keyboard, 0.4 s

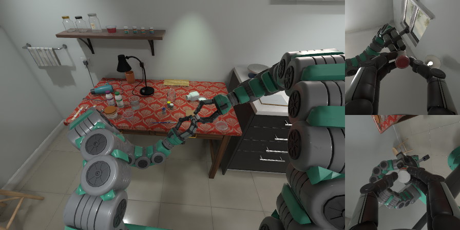R 122 467 514, -85 51 -8, 51 80 -33, 19, tips 0 -17 145, 12 17 146, -12 20 147. L 91 490 504, 69 -64 34, -41 5 91, 18, tips 0 19 145, 12 -17 146, -12 -15 146. Camera 738, 0 67 74, 100 0 0

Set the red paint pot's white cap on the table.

R> a1 i3 q2 x15 L> a1 k2 e2 l1 x15
